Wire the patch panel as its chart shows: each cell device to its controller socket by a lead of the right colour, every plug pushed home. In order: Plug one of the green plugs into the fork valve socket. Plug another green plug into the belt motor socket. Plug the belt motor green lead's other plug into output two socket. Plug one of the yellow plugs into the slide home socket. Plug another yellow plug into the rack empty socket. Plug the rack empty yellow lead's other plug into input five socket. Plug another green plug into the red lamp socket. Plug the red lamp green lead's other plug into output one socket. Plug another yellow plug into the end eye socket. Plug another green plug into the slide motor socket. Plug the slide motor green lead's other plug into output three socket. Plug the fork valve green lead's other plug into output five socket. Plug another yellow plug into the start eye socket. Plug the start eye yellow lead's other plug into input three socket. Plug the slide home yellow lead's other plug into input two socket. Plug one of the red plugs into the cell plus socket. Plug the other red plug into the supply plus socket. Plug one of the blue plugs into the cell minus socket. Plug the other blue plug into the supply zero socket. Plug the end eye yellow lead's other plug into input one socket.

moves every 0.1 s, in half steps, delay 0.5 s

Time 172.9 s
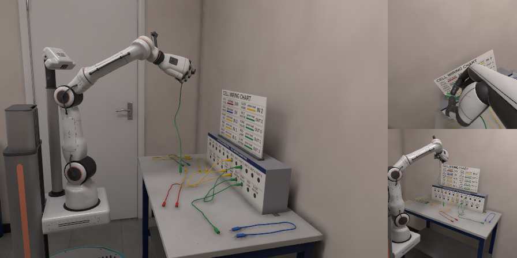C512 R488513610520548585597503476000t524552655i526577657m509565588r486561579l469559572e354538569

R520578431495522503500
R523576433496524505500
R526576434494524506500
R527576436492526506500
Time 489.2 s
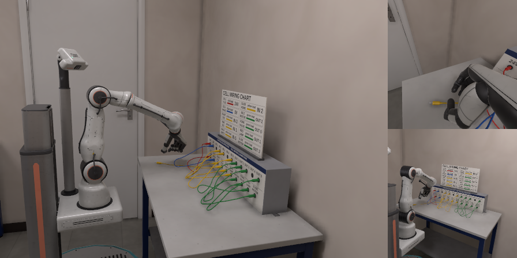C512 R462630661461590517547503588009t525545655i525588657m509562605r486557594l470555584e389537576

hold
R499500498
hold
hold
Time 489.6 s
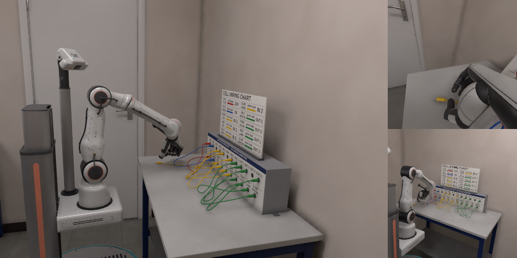C512 R459636662462591518542500591009t525545655i525588657m509562605r486557594l470555584e390537576

R490506503
R481516508500498500500
R472528511
R468536513500498500500
R473536510
R487530505
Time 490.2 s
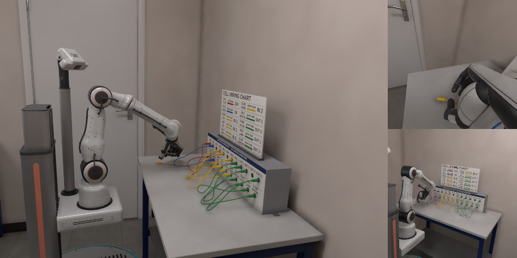C512 R459636662462591518542500591009t525545655i525588657m509562605r486557594l470555584e390537576

R494524501502500499500
R497516499
R499508498
Rt499500500i499500500
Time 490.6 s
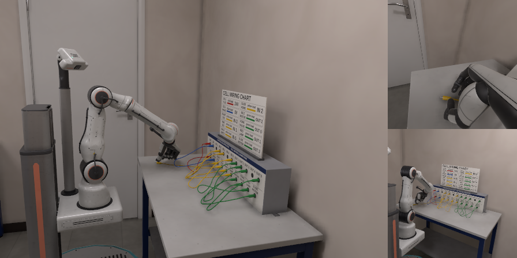C512 R453644664461591516540501592009t525545655i525588657m509562605r486557594l470555584e390537577

hold
hold
Rt499503501i500498501
Rt499505501i500496501
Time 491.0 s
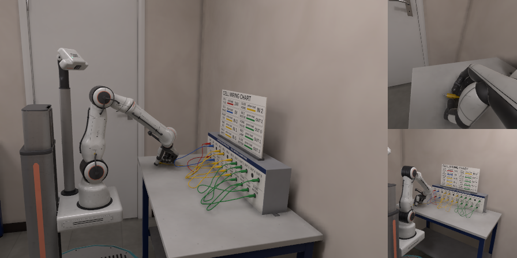C512 R451648665461591517540500592009t525545654i525588656m509562605r486557594l470555584e392537578

Rt499504500i500496500
Rt500503500i501495500
Rt500503500i501495500
Ri500495500
Rt499503500i500495500
Rt500505497i501494497m500500499r500500498l500501499
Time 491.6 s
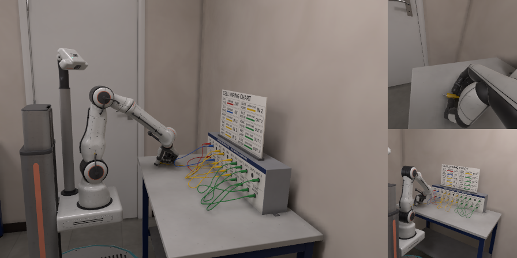C512 R451648665462591517540500592005t525547655i525586657m509562605r486557594l470555584e392537578

Rt501513493i503487492m500500496r500500496l501501497
Rt502519489i504482488m500500495r500500496l501501496
Rt501518491i503483490m500500495r500500496l501501496
Rt501520491i503482491m500500495r500500496l501501496
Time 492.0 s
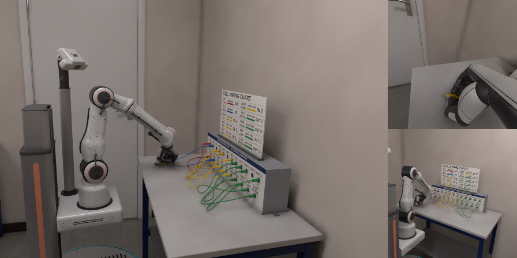C512 R451648665461591517540500592000t525551654i526581657m509562605r486557594l470555584e392537578

Rm500500496r500500496l501501497
Rt501519490i501482490m500500496r500501496l500501497
Rm500500496r500501496l500501497
R499500498t502519489i501482489m500500496r499501496l500501497
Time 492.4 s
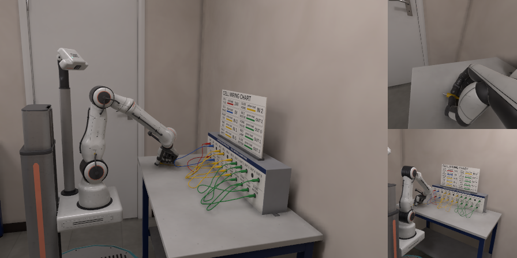C512 R451648665461591517540500592000t526552653i526579655m509562601r486557590l470556581e392537578

R499492498m500501496r499501497l500501497
R501482497
R506464494500502500500t502516492i503486492m500501497r500502498l500501498
R510450490500508500500t502511494i502490495m500501497r500501497l500501498
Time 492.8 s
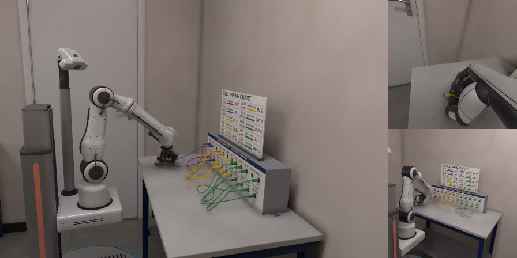C512 R451648665461591517540500592000t525552654i528578656m509562595r486558585l470558576e392537578

R513448486501520502500t501509495i501492496m500502498r500502498
R516454483500530504500t502511494i502490495r499502499
R519456481500534504500t502514493i503488494m500500501
R521458480499536503500t502516491i503486492l500500501
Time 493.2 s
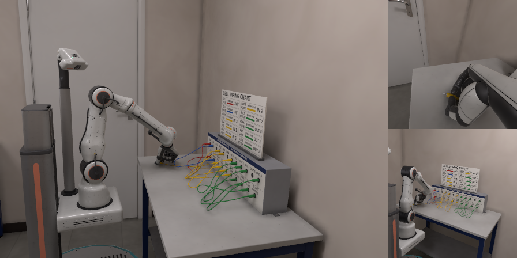C512 R451646665462591517540500592000t525552654i526578656m509563590r486558581l469559573e391537577

R520460478499536503500t502518490i502484490
R522460477501536502500t503520489i502482489
R523464476501534502500
R523466476501534502500t503521489i502481489
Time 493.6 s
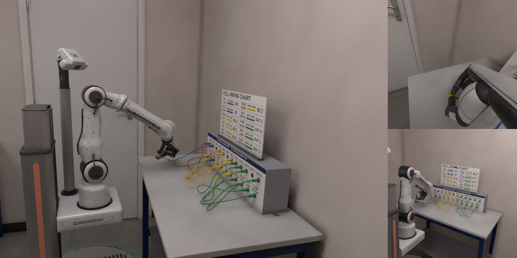C512 R455635662463590524556500583000t525552654i527578656m509565588r486561579l469560571e380537571

R524466478499532503500
R524468478498532501500
R523472479500530500500
R519472481500528500500
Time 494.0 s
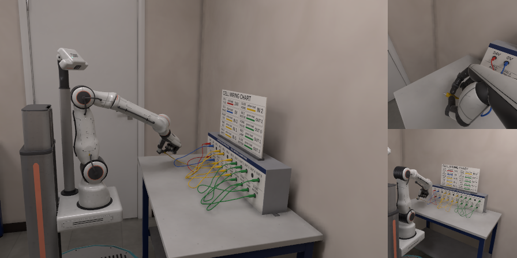C512 R460626658469589535577501564000t525553654i527578656m509564589r485561579l468560572e369538566

R520474482500526500500
R522476481500526500500
R520476482501526502500
R521476484501526502500
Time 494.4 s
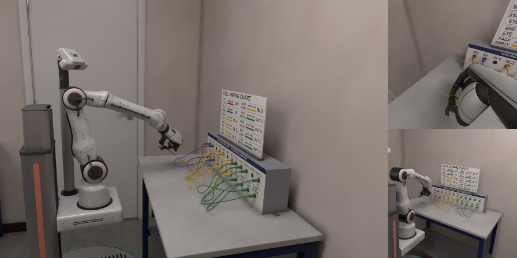C512 R466619653477588542590503543000t525553654i527578657m509564589r485561579l468560572e362539563

R521478484500524500500
R521480484500524500500
R522482486500524500500
R525484487500524500500
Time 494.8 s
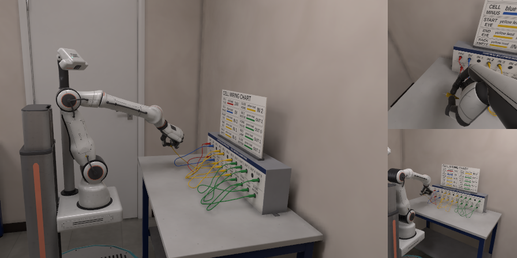C512 R471613649486587548597503523000t525553654i527578657m509564589r485561579l468560572e358541560

R526484489500524500500
R526484489500524500500
R526486489500524500500
R528488489501526502500
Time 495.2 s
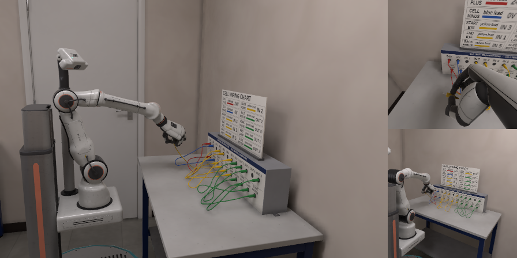C512 R476608646494586551600504504000t525553654i527578657m509564589r485561579l468560572e357541559

R531488490500526500500
R532490492500526500500
R534492495502528499500
R535498497502528499500
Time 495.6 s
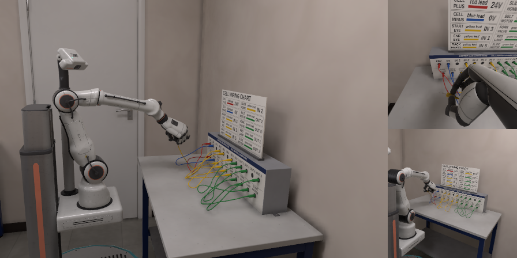C512 R482605644503585552599505486000t525553654i527578657m509564589r485561579l468560572e359541558

R537500496502530499500
R538502498502532499500
R541506501502532499500
R544510501502534499500
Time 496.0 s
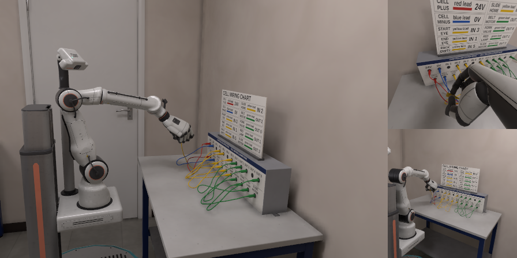C512 R490602642513585552594506466000t525553654i527578657m509564589r485561579l468560572e363539560

R544512501502536499500
R543514504504536498500
R543520504504536498500
R541524505503536496500
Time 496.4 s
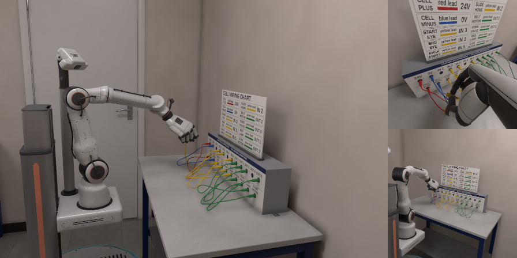C512 R497602641524584549585507448000t525553654i527578657m509564589r485561579l468560572e369538563

R539524504501536497500
R539526504501536497500
R537528505503534496500
R532530505503532496500t504521488
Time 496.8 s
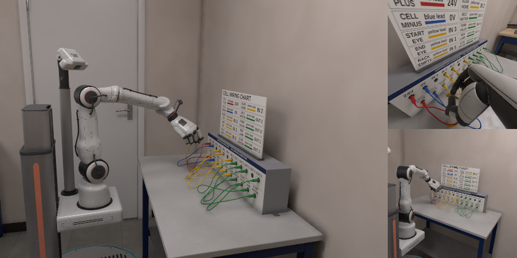C512 R509605642538582542566508425000t525553654i527578657m509564589r485561579l468560572e383537573

R522522502502522499500
R513514500500512500500
R508506498
R504502500501502497500t504519490i502482490
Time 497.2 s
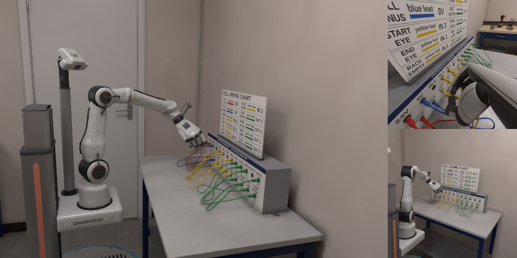C512 R519611642549581531543509410000t525553654i527578657m509564589r485561579l468560572e395539585

Rt504515492i502486492m500501499r500501499l501500499
R499500498500500500500t503510495i500490495m500501498r500501498
Rt502509495m500500499r500501499
Ri499491495m500500501
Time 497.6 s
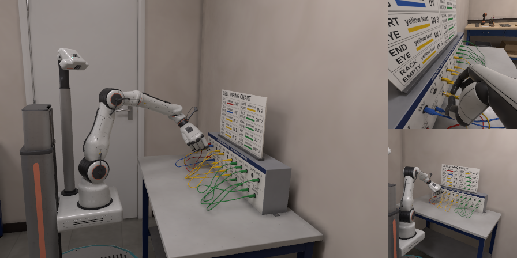C512 R524616643554581524529509405000t525553654i527578657m509564589r485561579l468560572e401541590

Rr500500501l501500501
hold
R499498498501500502500
R504496498497500511500
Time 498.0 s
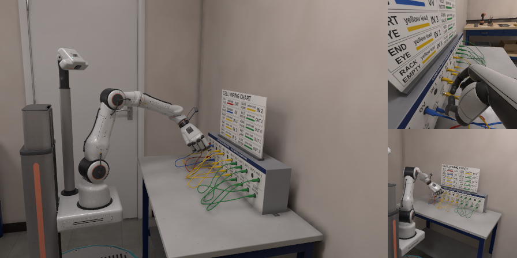C512 R524616643555580524529509405000t526553655i528578657m509565587r485562578l468560571e401541590

R506494499494500519500
R507494501494500523500t502511494i502491495m500499501l500499500
R508494502494500523500t502513493i502489494
R510496502493498522500t503515492i503487493
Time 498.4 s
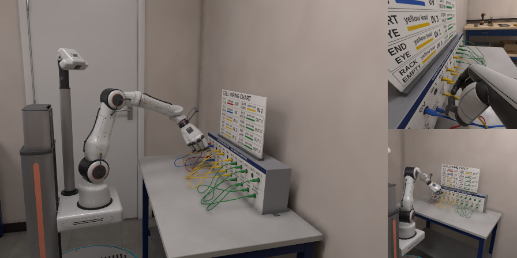C512 R524616643555580524529509405000t526552655i526578657m509565588r486562579l469560572e401541590

R509496500494498519500t503517491i503485492l501500500
R506496499496500518500m500500499
R506496499496500514500t502513493i501489494m500501499r500500499
R509498500498500508500
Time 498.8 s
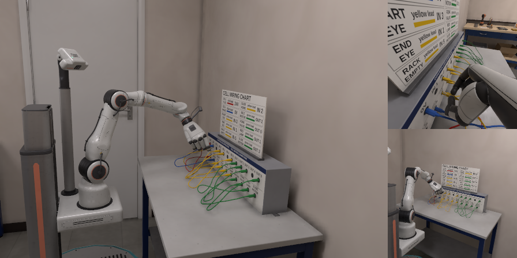C512 R525616643542588521527510404000t526553655i526578657m509564589r486562579l468560572e408544595

R510498502
R509498500t502510495i501492496
R507498501
R504498500
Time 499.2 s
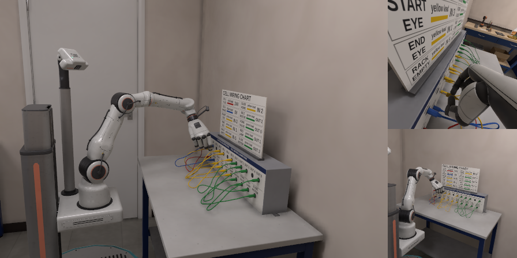C512 R526615643529594517526509404000t526553655i526578657m509564589r486562579l469559572e414547599

R504498500
R506498499
R507498501
R505498502
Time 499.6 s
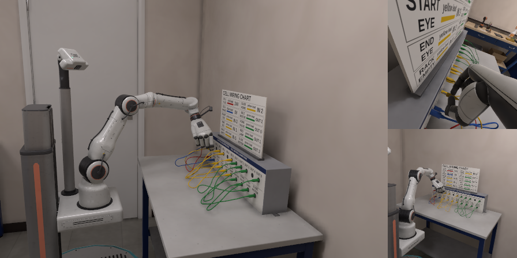C512 R528615644526595516526509404000t526553655i526578657m509565588r486561579l469559572e417549600

R504498500
R504498498
hold
Rt502512494i502490495m500499501
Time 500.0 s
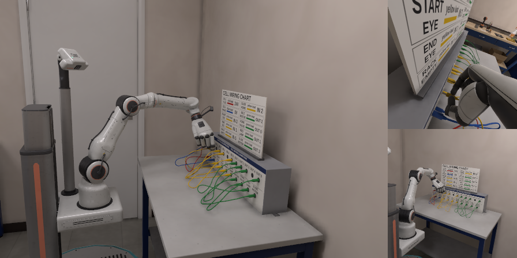C512 R530615644526595516526509404000t526553655i526578657m509565588r486561579l469559572e418550601

Rt503514492i503488493
Rt503517490i503485491
R504498500501502497500t503519490i503483490
R508498502501506497500t504521488i504481488
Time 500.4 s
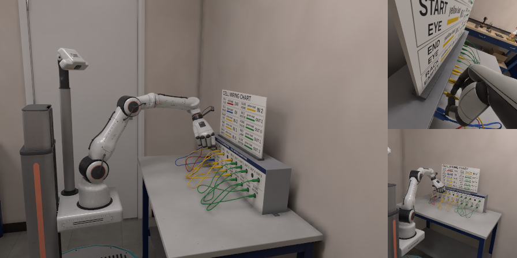C512 R531615645527595516526509404000t526553655i526578657m509565588r486561579l469559572e419550601

R511498503
R511500503500504500500i504481489
R512498501t504521488
R514498501500502500500
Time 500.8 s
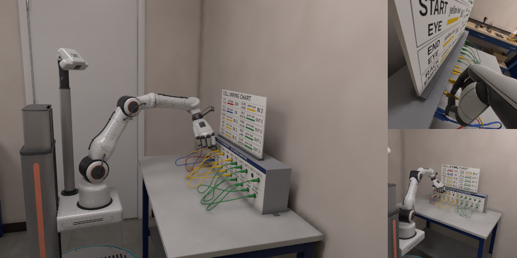C512 R531615645527595516526509404000t525553654i526578657m509564589r486561579l469559572e419550601

R513498502
R514498504
hold
hold
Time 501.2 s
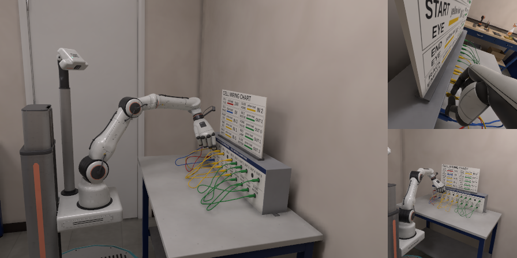C512 R532615645528595516522510403000t525553654i526578657m509564589r486561579l469559572e421552603

hold
R504498500t503511495i502490495
R502498499t500499500i500499500
Ri500501500
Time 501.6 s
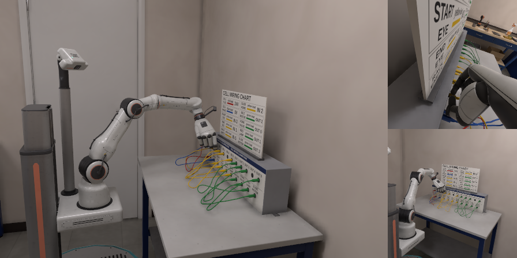C512 R534615646528595515521509403000t524553654i526578657m509564589r486561579l469559572e422553604

R497498499t500498500i500502500
R491500496500498500500t500498500i500502500
R483500493501498497500t500497500i499503500
R477498492501498497500t500495500i499506499m500499506r500498505l501498505
R476496490501496497500t501496500m500499508l500498504
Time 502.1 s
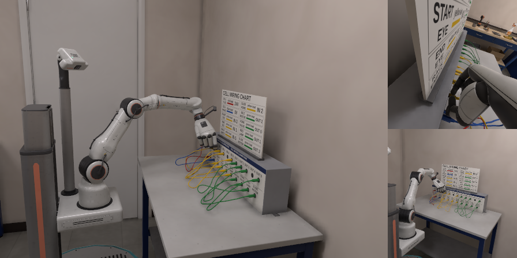C512 R534615646529595516522509403000t523552654i526579657m509564589r486561579l469559572e422553604

R480498493t501499501i500502500m500500508r500497509l501497508
R486498494501498497500m500501506r500499506l501499504
R490500494m500502505r500500505
R493498495m500500503r500500503l501500502
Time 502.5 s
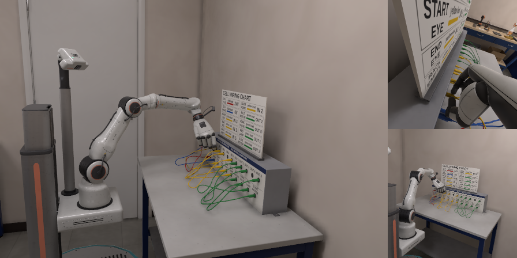C512 R531616645529594516523509403003t523549654i525583657m509563591r486561580l469559573e418550602

Rm500500503r500500503
Rr500500503l500500502
Rm500500502r500499502l500500503
Rm500499502r500499502
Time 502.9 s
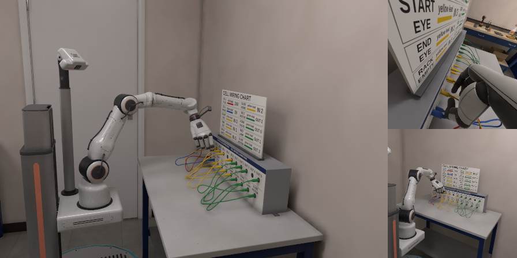C512 R528615644531594517525509404006t524548655i525586657m509563600r486558589l469556580e414547599

R496494497
R494482497m500499502
R491466496
R480440493
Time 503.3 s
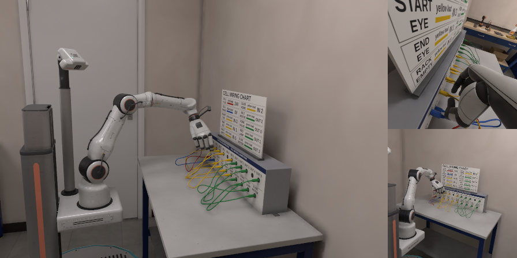C512 R527616644531594517525509404006t524548655i525586657m509563603r486558593l469556583e414547599

R464422488
R440426482
R428446480
R450470484
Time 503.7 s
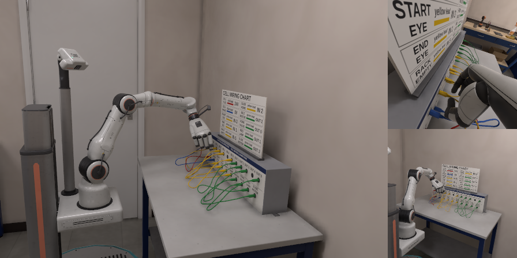C512 R527613644531594517525509404005t524548655i525586657m509562605r486557594l469556584e414547599

R483492493
hold
hold
R458490484t500497500i500502500
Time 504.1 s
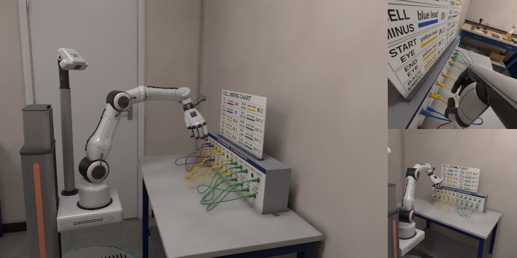C512 R515597640531593518525510404005t524548655i525586657m509562605r486557594l469556584e404542592

R415480473t500492499i499508499
R397472469t499487499i498513499
R398476471t498484506i497516506
R403480471t495485515i497516517
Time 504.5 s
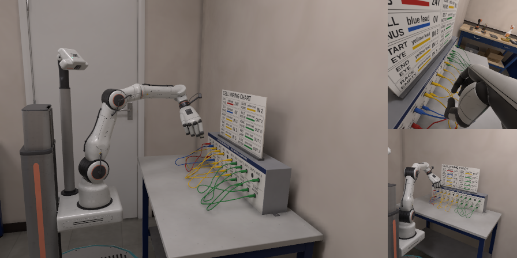C512 R513596640531594517525509404005t524548655i525586657m509562605r486557594l469556584e403541591

R411482473t498485519i499511518
R431486478t502484514i500514512
R458490486t501484507i500514505
R481496494t500485502i499519502
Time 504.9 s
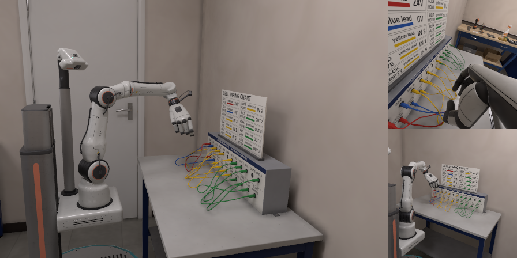C512 R495592635532593518526510404021t524537655i524597656m509562606r486557594l469556584e392538582

Rt502483500i500518500
Rt503486500i500512500
Rt499492500
Rt497497500
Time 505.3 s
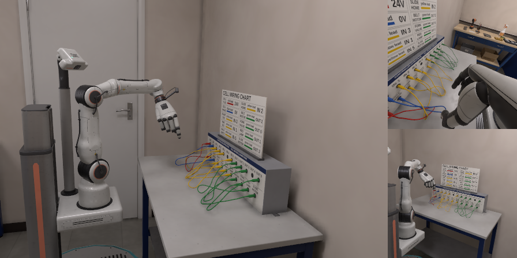C512 R478589630532593518525510404053t523516676i522617677m509562606r486557594l469556584e380537570

hold
hold
hold
hold
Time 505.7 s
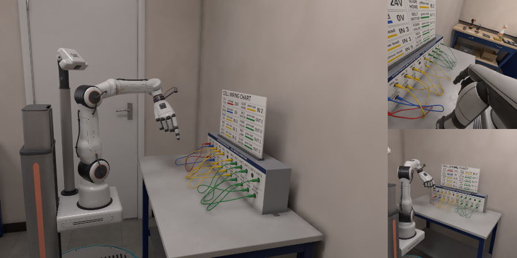C512 R477588629531594517525509404084t524495677i521638678m509562606r486557594l469556584e379537570

hold
hold
hold
hold
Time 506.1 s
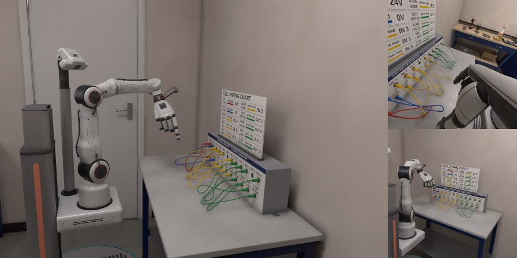C512 R477588629531594517525509404085t521494677i521638678m509562606r486557594l469556584e379537570

hold
hold
hold
hold
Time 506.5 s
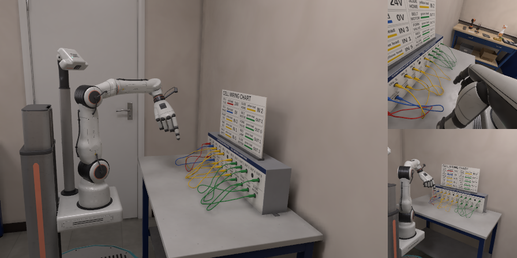C512 R477588629531594517525509404085t521494677i521638678m509562606r486557594l469556584e379537570

done
